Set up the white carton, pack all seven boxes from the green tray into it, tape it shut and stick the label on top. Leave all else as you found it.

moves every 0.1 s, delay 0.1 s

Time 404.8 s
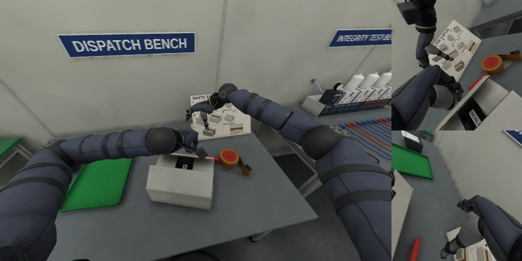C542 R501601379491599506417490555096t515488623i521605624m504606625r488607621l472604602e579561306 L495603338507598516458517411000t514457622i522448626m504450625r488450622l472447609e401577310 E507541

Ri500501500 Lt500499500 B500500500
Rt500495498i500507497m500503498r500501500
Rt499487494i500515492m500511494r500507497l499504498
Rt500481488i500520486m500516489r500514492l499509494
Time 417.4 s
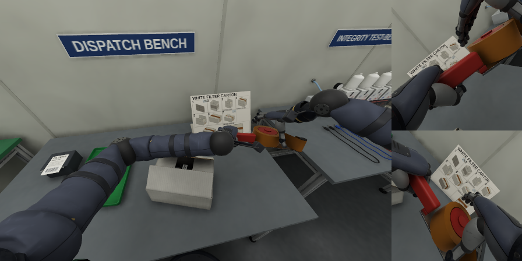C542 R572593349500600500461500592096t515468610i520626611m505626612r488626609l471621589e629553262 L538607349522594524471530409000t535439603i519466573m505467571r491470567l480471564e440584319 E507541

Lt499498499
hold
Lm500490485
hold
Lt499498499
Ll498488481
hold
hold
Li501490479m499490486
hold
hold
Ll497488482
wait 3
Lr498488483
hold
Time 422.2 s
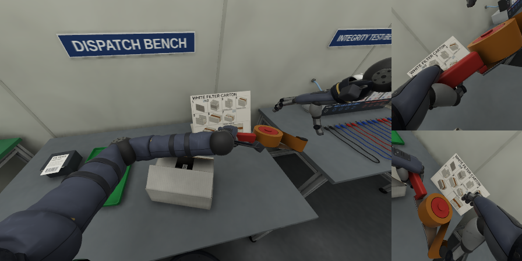C542 R594573343500600500448500585096t515468610i521626611m505626612r488626609l470622588e633549251 L538607349522594524471530409000t535439604i519466573m505467571r491470567l480471565e440584319 E507541

R543495487500491500500 Ll497489482
R526496492
R508498497499498500500
hold
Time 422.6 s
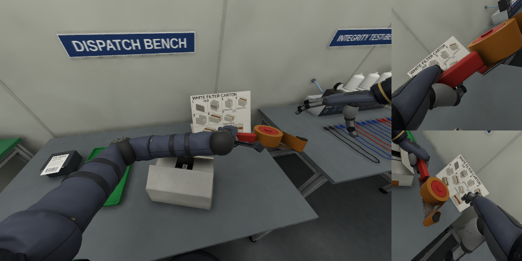C542 R608572338499600500439499579096t515468610i521626611m505626612r488626609l470622588e634550248 L538607349522594524471530409000t535439604i519466573m505467571r491470567l480471565e440584319 E507541

R498499500500500499500 Li501490480m500490486
hold
R500500499t501500501
Rt517511507i501503498m499502500
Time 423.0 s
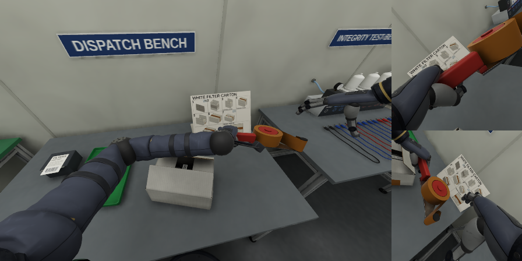C542 R608572338500600500438500579096t515468610i521626611m505626612r488626609l470622588e634550247 L538607349522594524471530409000t535439604i520466573m506467571r491470567l480471565e440584319 E507541

Rt548539507i503509494m500505500r499504499l499500500
Rt562571493i505513490m500518496r498507497l496501499
Rt546592471m500522492r496514492l493500500
Rt502593459i503507493m500518491r496512492l492501498
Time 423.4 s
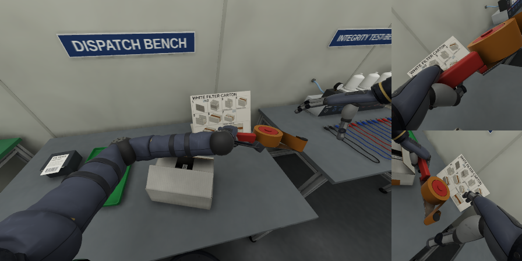C542 R608572338500600500439500579096t575520613i525637603m504641610r486632606l468622587e634550247 L538607349522594524471530409000t535439604i520466573m506467571r491470567l480471565e440584319 E507541

Rt478565469i502505495l494501498
Rt477533483r499503497
Rt487510497r499503498
Rt490505500 L498496499501501499500e495496501
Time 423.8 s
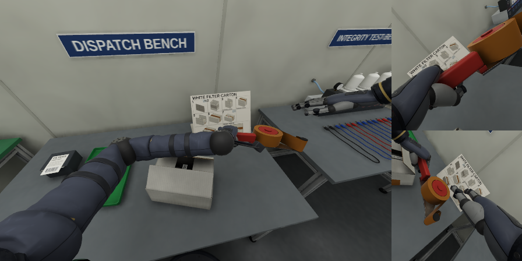C542 R608572338500600500439500579032t563601574i527643597m504653602r483643599l461621587e634550247 L538607349522594524471530409000t535439604i520466573m506467571r491470567l480471565e440584319 E507541

L489486497506505501500m499490486e484490502
Rt496502500l500500499 L479476495511509503500e474486502
L474471493513511504500e468484501
Rt501500500l500500499 L473470494513511504500e465481500
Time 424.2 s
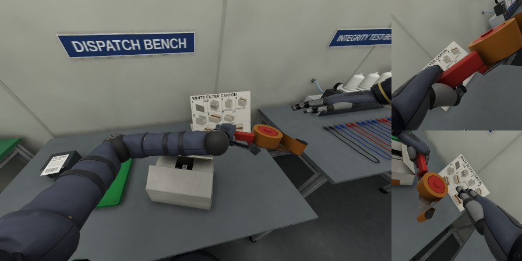C542 R608572338500600500439500579029t556604574i527643597m504653602r482645598l461621588e634551247 L532600348520592533461538416000t535439604i520466573m505467571r491470567l480471565e431578320 E507541

Rt499500500l500500499 L474470494513511504500
R497501499l499503496 L474471494513511504500
R480507497502502501500t497501500e502500492 L474472494513511505500
R461514494503504501500t499501500e503501488 L474472495513511505500
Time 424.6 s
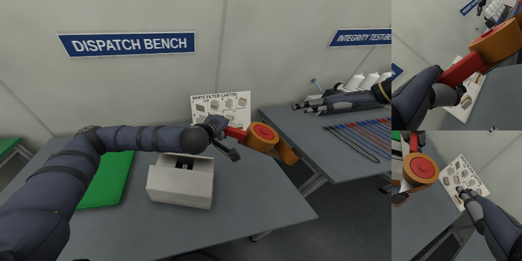C542 R607573338500600500439499579029t556604574i527643597m504653602r482645598l461619590e634550246 L520587347519585549444550434000t535439604i520466573m505467571r491470567l480471565e416569318 E507541

R451516491503504502500 L474472494513511504500
R451517491503504502500t502499500 L473472494513510504500
R452517492504504502500t501500500 L473473496513510505500
R452518492504503502500t500499500 L473474497512511505500
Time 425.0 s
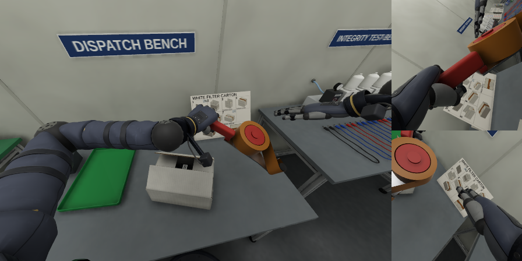C542 R586580335498600505444494583029t556604574i527643597m504653602r482645598l461620589e635552244 L509575345520575563429556457000t535439604i520466573m505467571r491470567l480471565e400562312 E507541

R452518492503503502500t499500500 L473476497512511504500
R451517492503504502500t497501500 L472478497513511504500e462485468
R452517492504504502500t498501500 L471479498512511505500
R452517492504504502500t498501500e493500522 L470481500512511505500
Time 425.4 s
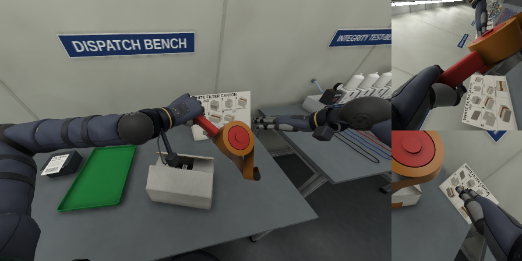C542 R564588332496599511449488585029t555604574i527643597m504653602r482645598l461620589e634554250 L497564345525562574418555482000t535439604i520466573m505467571r491470567l480470565e383555298 E507541

R452517492503504502500t501500500 L471483501512511505500
R453517493503504502500 L470485501512511505500
R455517493503504502500 L471487502511511504500
R457515493503503502500t501500500 L473489503510510504500
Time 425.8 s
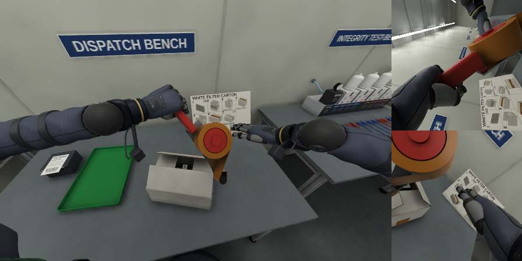C542 R543596329494599516455483588029t556604574i527643597m504653602r482645598l461620589e628556264 L484557345533549581412547507000t535439604i520466573m505467571r491470567l480470565e370551281 E507541

R467512495503503502500 L479491502508508503500
R480508497t501500500 L487493501505505501500
R487505497501501501500t499500500 L492496501503503501500
R489504497501501501500 L493497501502502501500
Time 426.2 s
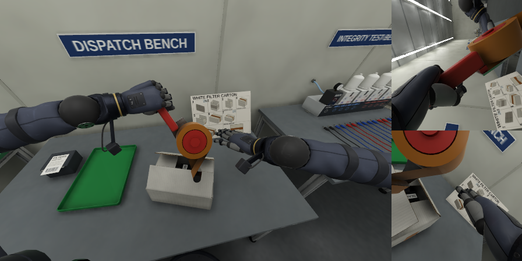C542 R531601328493598520459479589029t557604574i527643597m504653602r482645598l461620588e622560274 L476554346539541583411541521000t535439604i520466573m505467571r491470567l480470565e367547273 E507541

R488504497t499500500 L492496501501503501500
R487505498501501500500 L491497502501503501500
R486505498e490502513 L491497501502503500500
R483506497501501501500 L489496501504504501500i500489480
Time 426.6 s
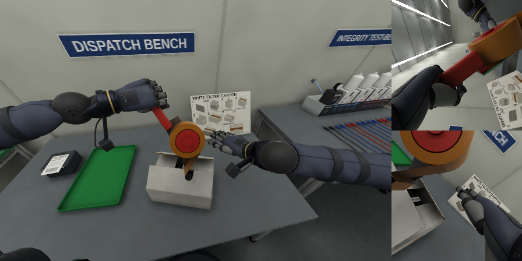C542 R525603327492597521460478589029t555604574i527643597m504653602r482645598l461621588e618562280 L472552348541538583411538527000t535439604i520466573m505467571r491470567l480470565e366549270 E507541

R475509496502502501500 L484494502506506503500
R467512494503503501500 L478492503508508503500
R460514494503503501500 L473491504510509504500
R455516493503504501500e453520532 L470490504512510505500
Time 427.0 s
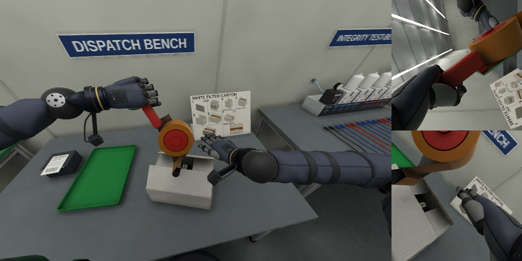C542 R512607325491597525464474589029t555604574i527643597m504653602r482645598l461621588e605569291 L464550349547530583413529539000t535439604i519466573m505467571r491470567l480470565e363554266 E507541

R453518492503504502500e447520529 L469489504513511505500
R453518492504504502500e445523523 L468489505513511505500
R453517492504504501500e443523518 L469489505512511506500
R452517492503504502500e443522512 L469489506512511506500l496489481
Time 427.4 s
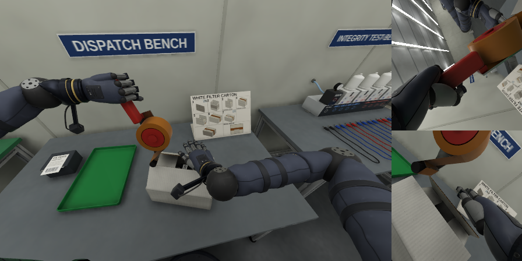C542 R492615322491595530470469590029t555604574i527643597m504653602r482645598l461621588e580579302 L451545351559518579419511557000t535439604i519466573m505467571r491470567l480470565e363554263 E507541

R465513493502502501500e459515506 L477492504509508504500i501489481
R485505497 L491497502504503502500
R499500499501500501500
R503499499 Ll497489481
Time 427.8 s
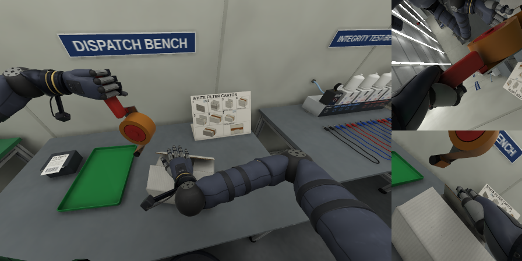C542 R480619321491594533473466590029t555604574i527643597m504653602r482645598l461621588e570583304 L443542352565512575424500566000t535439604i519466573m505467571r491470567l480471565e364555264 E507541

R502500499500500500500
L499499499499500500500
hold
R500499500
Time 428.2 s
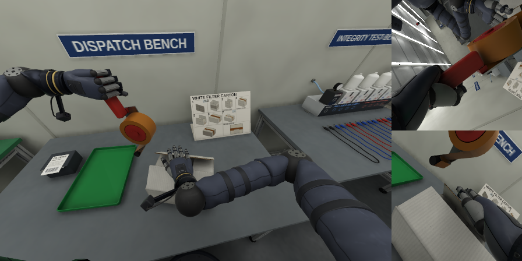C542 R480619321490594533473466590029t555604574i527643597m504653602r482645598l460621588e570583304 L443542352565512575424500565000t535439604i519466573m505467571r491470567l480471565e364555264 E507541

hold
L502499500
R501499500 L502499500
Li502489481
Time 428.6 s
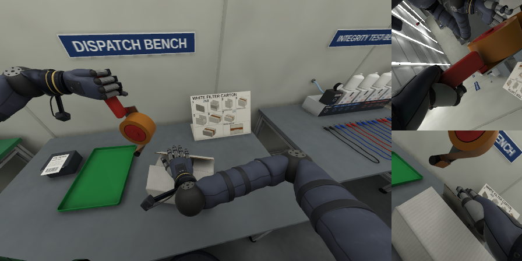C542 R480619321490594533473466590029t555604574i527643597m504653602r482645598l460621588e570583304 L443542353565512575424500565000t535439604i519466573m505467571r491470567l480471565e363555265 E507541

hold
R501500500
Rl500502498
R501503499 L506499499499500501500
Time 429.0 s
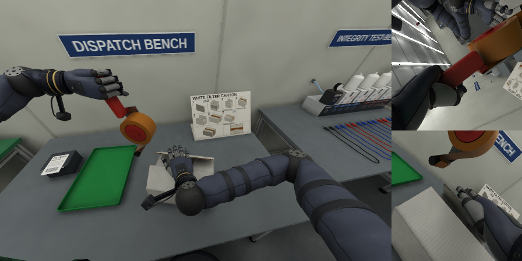C542 R480619321490594533473466590029t555604574i527643597m504653602r482645598l460622587e570583304 L443542353565512575424500565000t536439604i520466573m505467571r491470567l480471565e363555265 E507541

R501513497l500500499 L525499496500500503500
R502523496l500500499 L544498492500500505500r498488483
R502527494e500513495 L552498491500500505500i501489481
R501527492e498512495 L552498491500500505500
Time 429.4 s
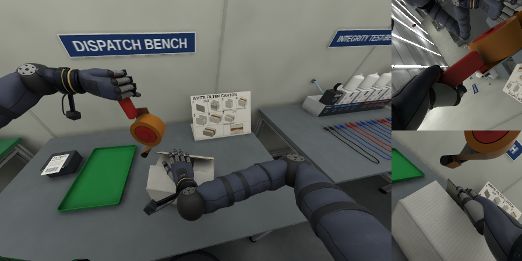C542 R480628319490594533473466590029t555604574i527643597m504653602r482645598l460622585e570587302 L460542350564516575425494565000t536439604i520466573m506467571r491470567l480471565e366554271 E507541

R499526489e496515494 L551498490500500505500
R498526487r500497503l500500501e496516494 L550498490500500505500
R498528489r500497503e496516493 L550499491500500505500
R499531491i500499502r500499501e497515492 L551499492500500505500
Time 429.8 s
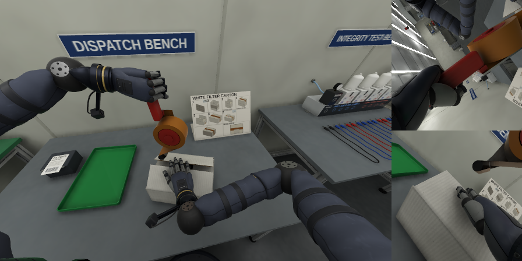C542 R480638315490593534474464590031t555604574i526646593m504654601r482644598l460624585e569594300 L482542346563520575425487565000t536439604i520466573m506467571r491470567l480471565e373550285 E507541

R500533493i501499502r500501498l500498502e498514493 L551499492500500505500
R500530495i501497504m500498502l500497503e499512493 L551499491500500505500
R500519497r500499501l500498502e500507496 L550499491500500506500r497488483e533472530
Rt501500500i502496505r500498502l500500499 L550498491500500506500i500489481e537470528
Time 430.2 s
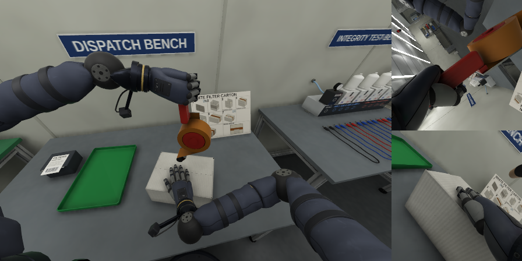C542 R479647314490593536474463589033t555604574i526647593m504657597r482648593l460624584e567598297 L505542342561524576427481565000t536439604i520466573m506467571r491470567l480471565e385539299 E507541

Ri502495506r500498502l500499501 L550499493500500505500e541467524
Rt500500501i502494507m501495506r501497503l500498502 L550499493500500505500m500491485e544465520
R501507498t500499501i502493508m501494507r501495506 L550499492500500506500
Ri502493509r501494507 L550499492500500506500
